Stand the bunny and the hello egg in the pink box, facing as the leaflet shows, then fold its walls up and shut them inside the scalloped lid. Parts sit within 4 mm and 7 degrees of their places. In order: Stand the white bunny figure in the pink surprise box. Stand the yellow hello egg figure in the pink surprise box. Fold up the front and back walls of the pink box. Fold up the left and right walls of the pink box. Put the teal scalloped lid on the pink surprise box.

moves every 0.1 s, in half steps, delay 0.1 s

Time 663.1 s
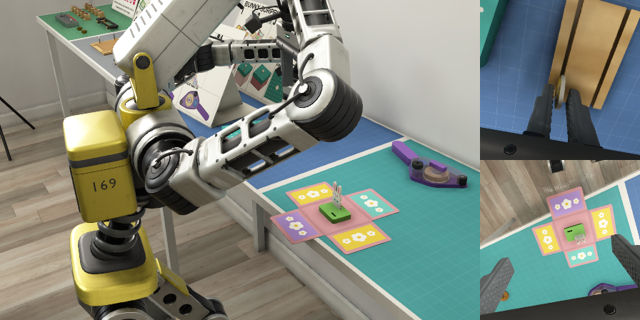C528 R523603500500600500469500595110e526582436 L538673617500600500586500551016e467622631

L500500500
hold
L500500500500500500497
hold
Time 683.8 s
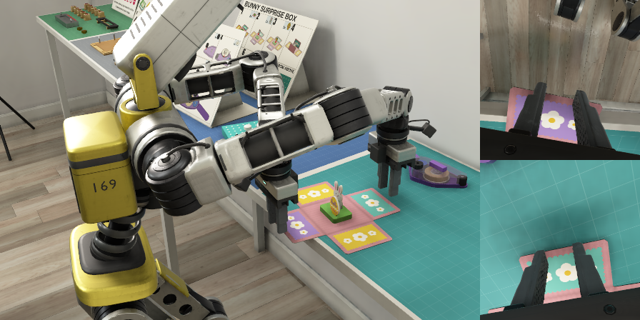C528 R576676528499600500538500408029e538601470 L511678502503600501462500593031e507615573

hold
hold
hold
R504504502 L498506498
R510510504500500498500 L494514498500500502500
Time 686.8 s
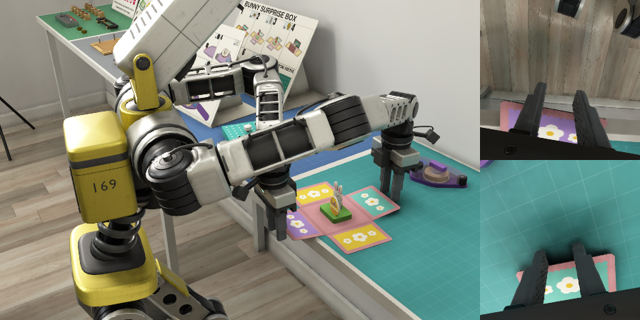C528 R577679529494600497538500407029e539607475 L511683501506600503462499593031e507617571

hold
hold
hold
R496498500 L504498502500498498500
R496494500 L506494504500498496500
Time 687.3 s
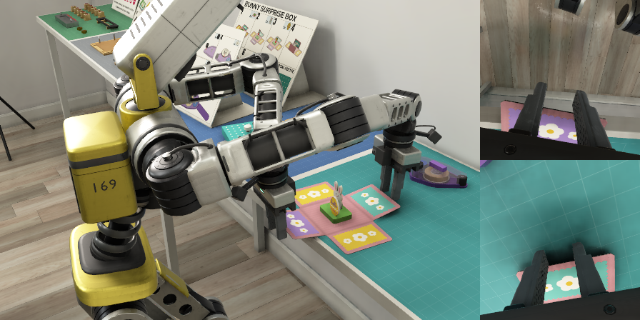C528 R577679529492600497538500407029e539607475 L511682501507600503462500593031e507616571

R496492498498500504500 L506490504502500496500
R494490498498500506500 L506490504502500496500
R494490498 L508490502502500496500
R494490498498500504500 L508488502502500496500
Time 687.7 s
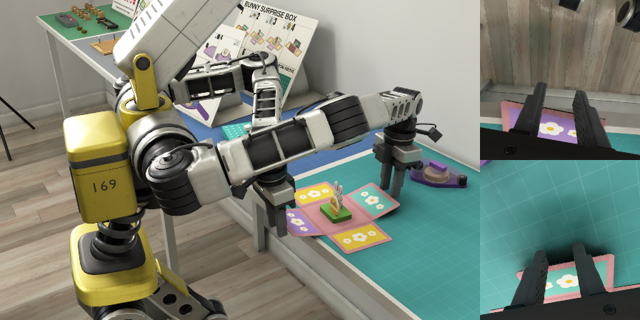C528 R577677528490599496538500407029e538606475 L512680502509599504462500593031e507615571

R492490498498500506500 L510488502502500494500
R492488498498498506500 L510488504
R492488498 L510488504502500496500
R492490498498500504500 L512488504502500494500
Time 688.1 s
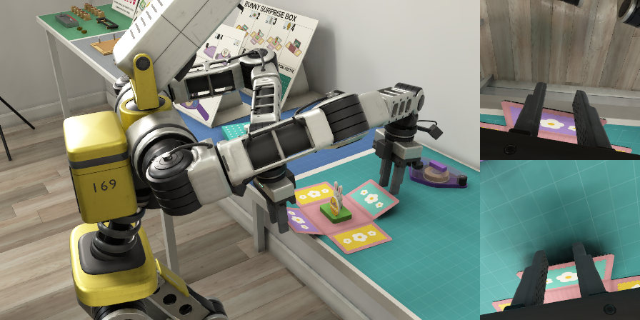C528 R576675528488599495538500408029e538606476 L513678502512599505462500593031e507614571

R490490496498500506500 L512488504
R490488496498500506500 L512488504502498496500
R490488496498500506500 L512488504502498494500
R490488496498500506500 L510488504502500494500
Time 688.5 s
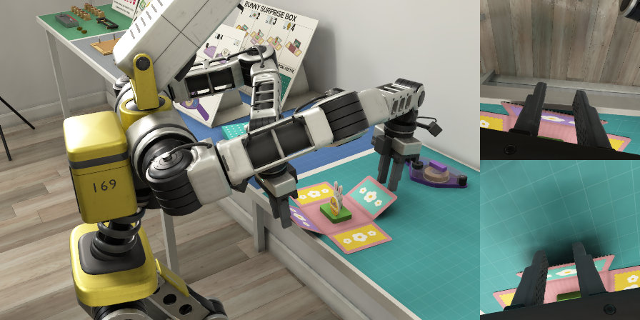C528 R575672528485599494538500408029e538605475 L514675503515599507462500592031e506612571

R490490496498500504500 L510490504
R492492498498500504500 L510492504502500496500
R494492498 L508492504
R494494498498500502500 L504494504
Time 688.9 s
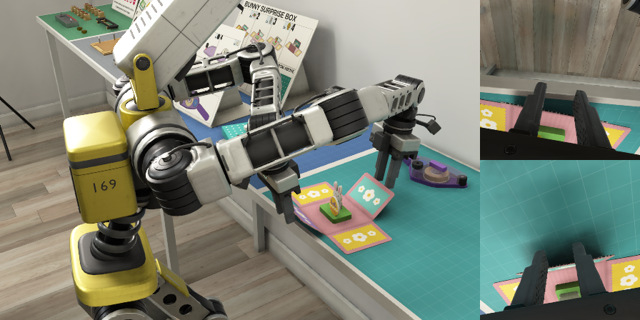C528 R573670527482598493538500407029e538604475 L517673504519598508462500592031e506610571

R496496498 L502496502500500498500
hold
hold
hold
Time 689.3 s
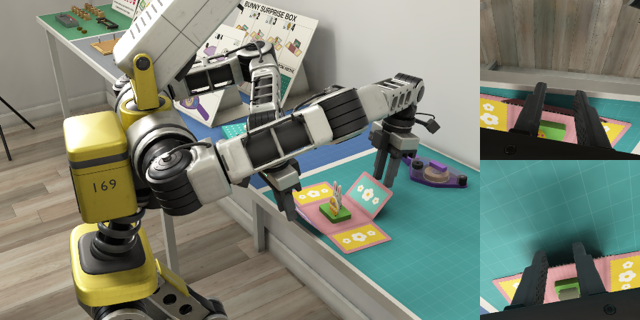C528 R572669527481598492538500407029e538604475 L517672504520598508462500592031e506609571

R498498498 L504500500
R494498498500500502500 L506498502
R492498496 L506496502
R492500496 L508494504e498490500
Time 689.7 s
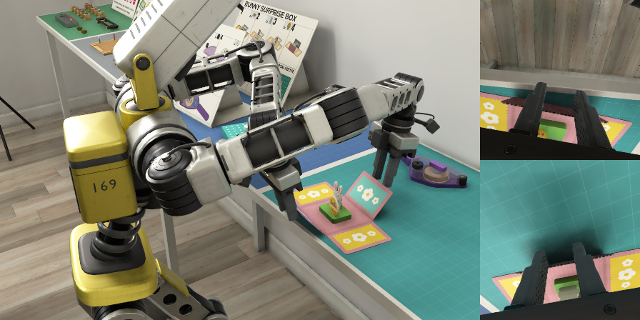C528 R571669526480598492538500407029e538603474 L518672504519598508462500593031e506609571

R490498496 L510494504502500498500
R490498496 L510496504
R490498496500500502500 L510496504
R490498496 L510494504
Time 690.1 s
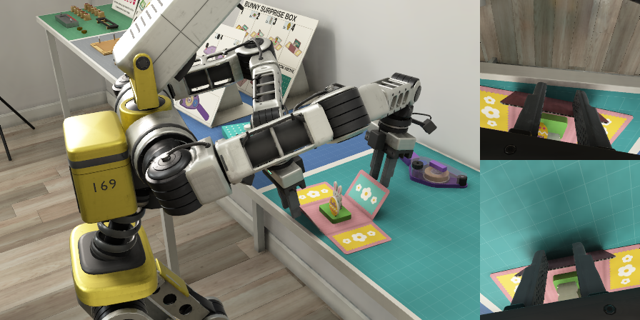C528 R569669525480598492538500407029e538602473 L520671505520598509462499593031e506608571

R488498496498500502500 L510494504500500498500
R490498496 L510494504
R490500496 L512496504
R490500496500500502500 L512496504
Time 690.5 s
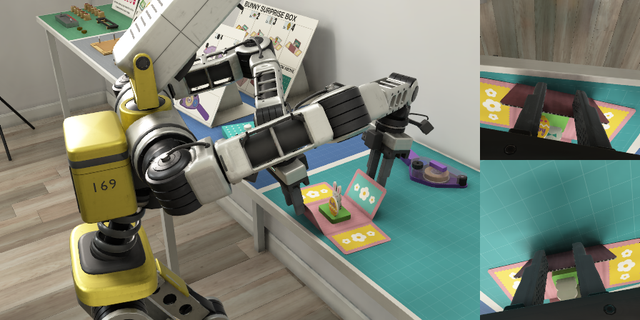C528 R567668524479597491538500407029e538601471 L522670506521597509462500593031e505607572

R490498496 L510496504500500498500
R490498496 L508494504
R488498496 L510494504
R488500496500500502500 L510496504
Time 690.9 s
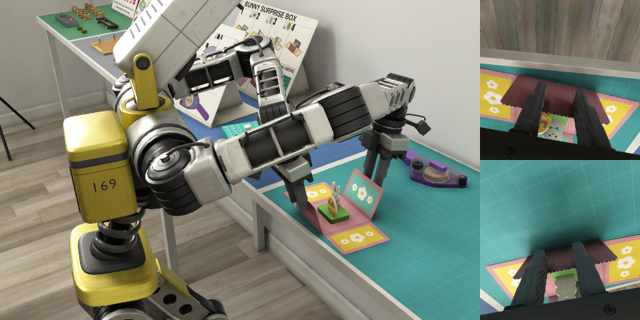C528 R564668523478597491538500407029e538600469 L524668507522597509462500593031e505607573

R490500496 L510498504502500498500
R490500496498500502500 L510498504
R490498494 L512496504
R488498494 L512496506
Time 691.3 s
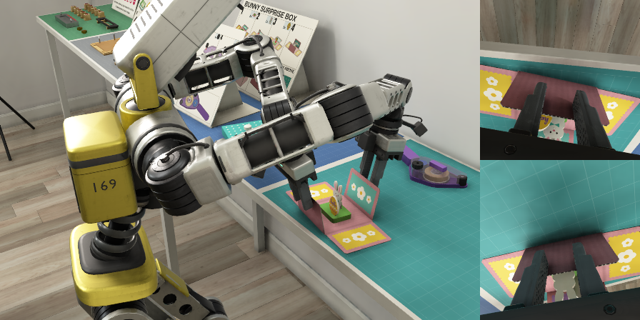C528 R562668522477597490538500407029e538599468 L527668508523597510462500593031e505606574

R488498496 L510496504500500498500
R490500498500500502500 L508498502
R490500496 L508498504
R492500496 L510500504
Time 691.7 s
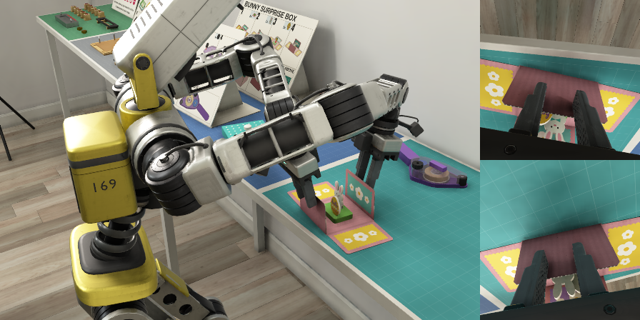C528 R560668522477597490538500407029e538598466 L528667509523597510462500593031e505606574

R494500496 L508500502
R496500498 L504500502
hold
hold
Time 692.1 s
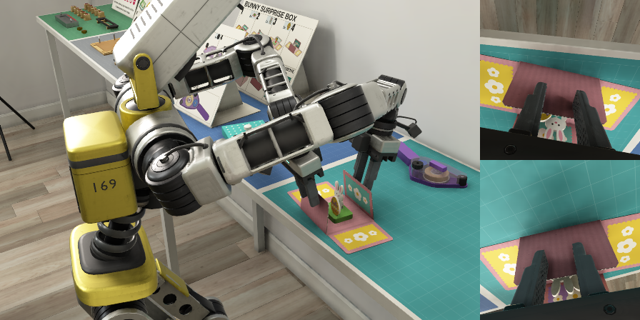C528 R559667521477597491538500407029e538598465 L530667509523597510462500593031e505606574

hold
R502500500 L498500498
R506500502 L494500498
R510500504 L490500496
R512500506 L488500496
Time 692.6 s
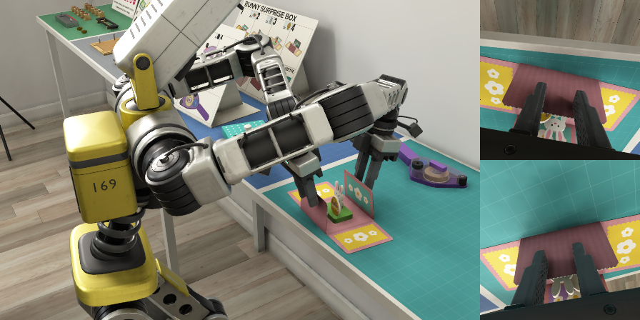C528 R560667522477597490538500407029e538598466 L528667509523597510462500593031e505606574

R512500506 L488500494
R512500504 L488500494
R510500504 L488500496
R508500504 L492500496
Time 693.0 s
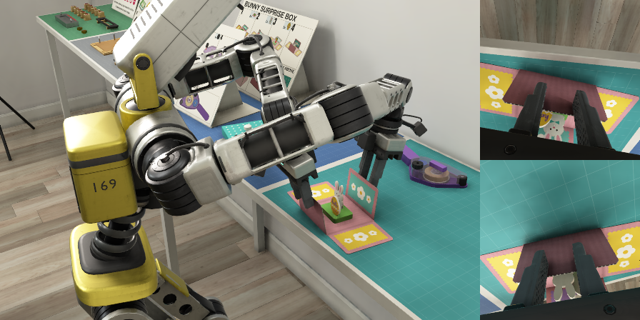C528 R563667523476597490538500407029e538600468 L526667508523597510462500593031e505606573

L496500498
hold
hold
R504504500 L496502498
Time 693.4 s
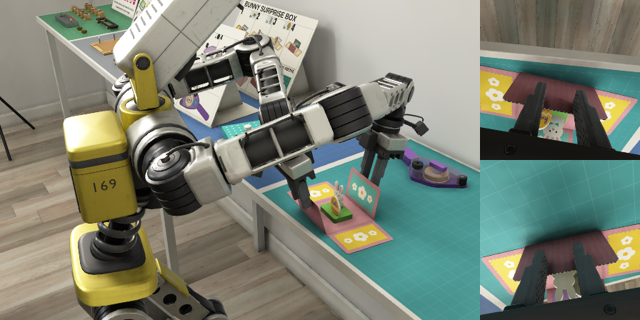C528 R563667523476597490538500407029e538600469 L525667507523597510462500593031e505606573

R508506502 L492506496
R510508504 L490508496
R512508506500500498500 L488508496500500502500
R514510506 L486510496
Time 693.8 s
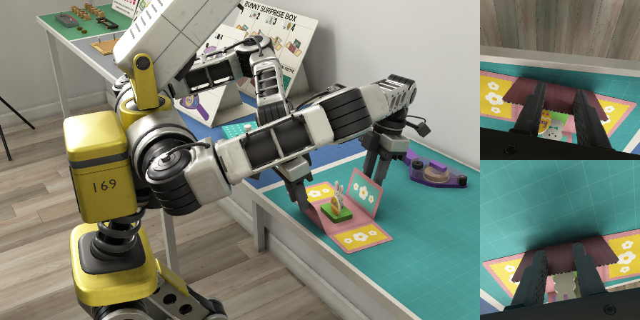C528 R565669524477597490538500407029e538602471 L523669506523597510462500593031e505607572

R514508504502500498500 L486510494500500502500
R514508504502500498500 L488508494498500502500
R512506506 L488506496
R510504506500500498500 L490504498500500502500
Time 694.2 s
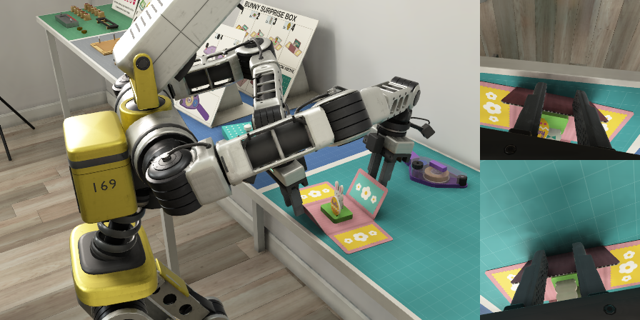C528 R568671525478597491538500407029e538604472 L520670505522597509462500592031e506608572

R508502504 L492502496500500502500
R504500502500500498500 L494500496
R502500500
hold
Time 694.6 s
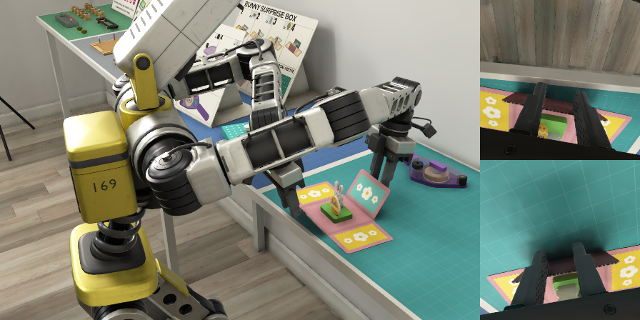C528 R569671525479597491538500407029e538604473 L519671505521597509462500592031e506608571

hold
R508506502502500498500 L496504498500500502500
R514510506502500496500 L490510496498500504500
R516514508502500496500 L486514494498500506500
R516516508502500494500 L484514494498500506500
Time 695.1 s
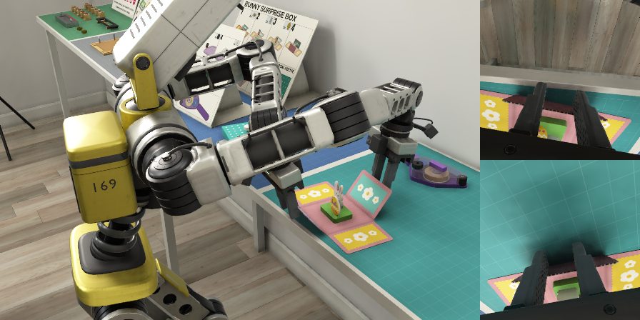C528 R571672526481598492538500407029e538605475 L518672504519598508462500592031e506609571

R516516506502500492500 L484516494498500506500
R516514506502500492500 L484516494496500506500e500504500
R514514506504500494500e498500506 L486514494496500506500e502504500
R512512504504500494500 L490512496498500506500
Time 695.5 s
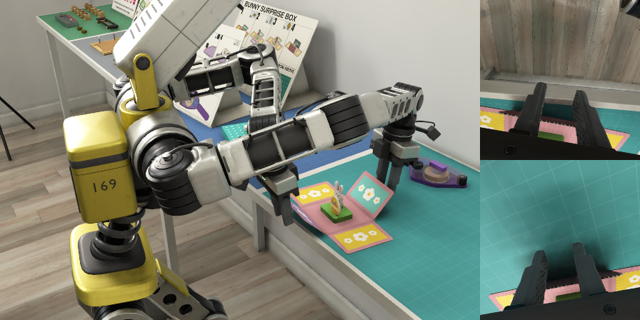C528 R575676528486599494538500407029e538607476 L514675503515599506462500593031e506611571

R508508504 L492510496498500506500
R506508502500500496500 L494508498
hold
L500502500
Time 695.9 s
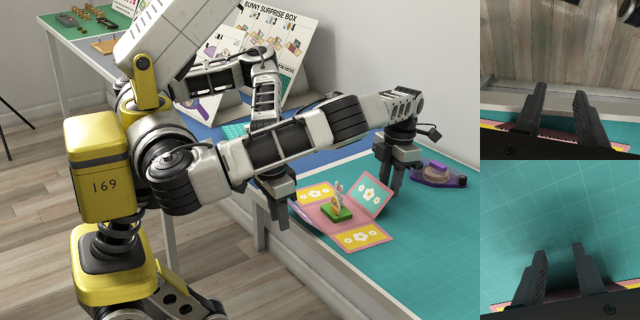C528 R577678528489599495538500407029e538607476 L513677502511599505462500593031e507612571

hold
hold
R496494498500500502500 L504494502
R490488496500500504500 L510486504502500496500
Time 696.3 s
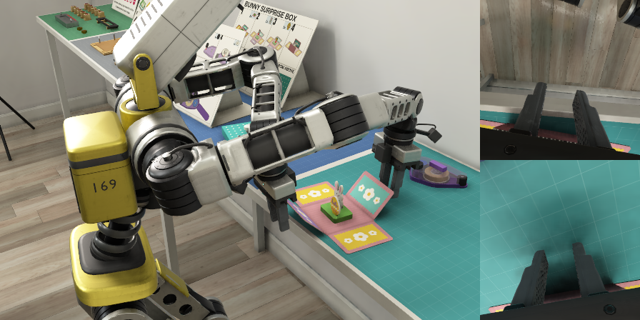C528 R576677528489599495538500408029e538607476 L513677502511599505462500593031e507613571

R484482494498500506500 L516482506504500494500
R480480492496500508500 L520480508504500492500
R478480490496500512500 L522480510504500490500
R476484490496500514500 L524482510504500488500
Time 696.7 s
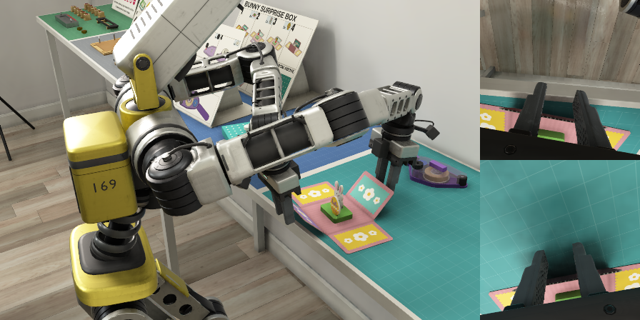C528 R572673526483598493538500408029e538604475 L517673504517598508462500592031e506609571

R472488490494500512500 L528488510504500486500
R470490488494500512500 L530492512506500486500
R468494488494500514500 L530496514506500488500
R470498488494500514500 L530498512506500488500
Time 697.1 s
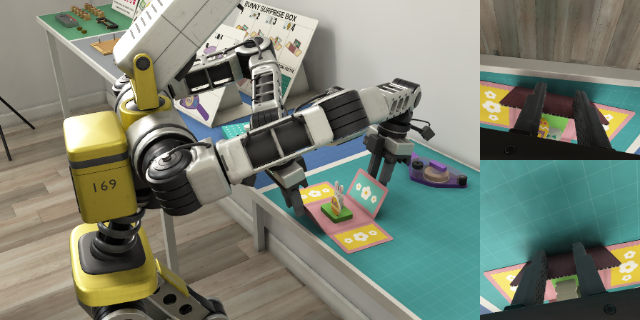C528 R566671524473596489538500407029e538603473 L523671506527596511462500592031e505607571

R470502488496500512500 L530498512504500488500
R474504488496500510500 L526500510504500490500
R484500492 L516500506
hold
